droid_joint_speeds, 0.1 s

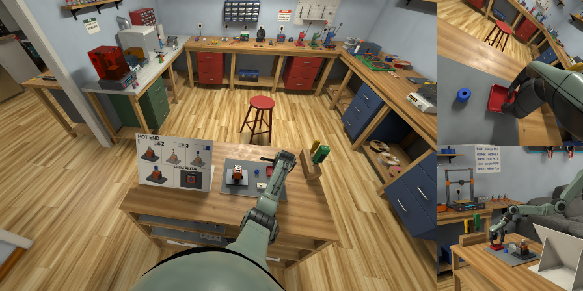R joints 40 36 59 3 -58 -5, 655 -452 49, 0 0 -100, 81 -59 0, 19, tips 20 30 149, 20 82 150, 8 53 90, -13 49 80. Torso joints 723. Base. Camera 110 -14 865, 69 -12 -71, -17 -98 0

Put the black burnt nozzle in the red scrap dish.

[0.00, -0.02, 0.22, -0.01, -0.20, 0.02, 0.84, 0.000, 0.000, 0.000, 0.000, 0.000, 0.000, 0.000, 0.000, 0.000, 0.000, 0.000, 0.000, 0.000, 0.000, 0.000, 0.00]
